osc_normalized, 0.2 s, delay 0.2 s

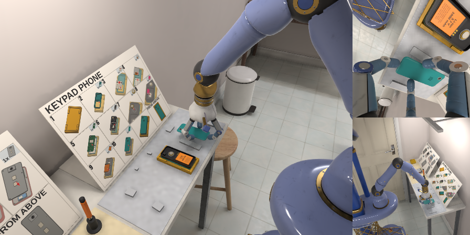R 498 -81 845, 2 -2 -100, 100 1 2, 52, tips 0 -35 137, 29 17 135, -30 16 135. Base. Camera 264 512 1467, 37 -66 -65, -88 -48 -1

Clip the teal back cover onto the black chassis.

[-0.003, 0.119, -0.002, -0.013, -0.010, 0.013, 0.48, 0.000, 0.000, 0.000, 0.000, 0.000, 0.000, 0.000, 0.000, 0.000, 0.000, 0.000, 0.000]
